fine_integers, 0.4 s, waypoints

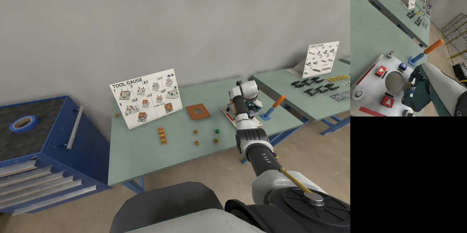R 506 -605 937, -4 5 -100, 2 -100 -5, 10, tips 18 29 106, 18 63 108, 6 44 67, -10 41 59, -22 40 54. Base. Head -12 48. Camera 74 -22 1502, 65 -14 -75, -21 -98 0
50570,-60509,93698,-30934,-354,566,987,1759,2904,10593,1770,6333,10752,643,4449,6680,-968,4087,5929,-2150,4030,5408,0,0,0,-2098,8382

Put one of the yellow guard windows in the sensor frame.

50532,-60414,93205,-31317,-355,527,686,1759,3004,10593,1796,5992,10627,645,4451,6671,-975,4099,5897,-2150,4030,5308,-18,8,-5,-2101,8381
